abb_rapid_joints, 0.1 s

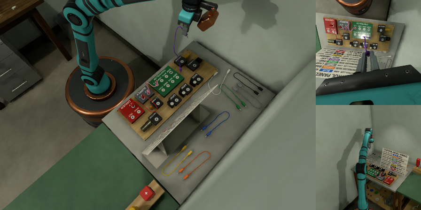R joints -41 12 62 1 112 10, 560 437 392, -8 -5 -100, -51 86 0, 11. Camera 1059 23 1019, -39 18 -90, 55 84 -7
MoveAbsJ [-41.0,12.0,61.7,0.8,111.7,10.3], vmax, fine, tool0;
g_MoveTo 10.8;

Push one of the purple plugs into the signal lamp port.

MoveAbsJ [-41.0,12.0,61.7,0.8,111.9,10.1], vmax, fine, tool0;
g_MoveTo 0.0;
